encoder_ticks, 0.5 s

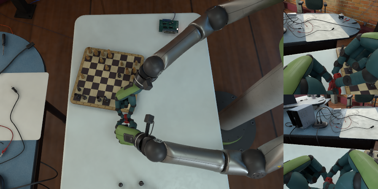R joints 53 -1 -52 57 36 -43 62, 693 152 178, 0 68 -74, 100 -4 -4, 0, tips 15 37 124, 16 61 125, 7 44 65, -9 41 57, -21 41 52. L joints 37 21 -20 68 57 -55 17, 694 165 141, 0 -64 -77, -100 -1 1, 1, tips 15 -35 124, 16 -56 126, 6 -45 64, -10 -43 57, -22 -42 51. Camera 639 374 1021, -1 -34 -94, -100 2 1
2653,2033,1452,2695,2463,1559,2749,0,15,37,124,16,61,125,7,44,65,-9,41,57,-21,41,52,2469,2286,1822,2823,2702,1421,2239,1,15,-35,124,16,-56,126,6,-45,64,-10,-43,57,-22,-42,51

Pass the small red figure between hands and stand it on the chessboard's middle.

2660,2060,1437,2714,2447,1552,2796,0,17,51,119,18,47,120,7,45,62,-11,42,57,-22,42,50,2470,2303,1832,2826,2720,1409,2227,20,15,-20,125,15,-72,126,6,-41,69,-10,-40,61,-21,-39,56
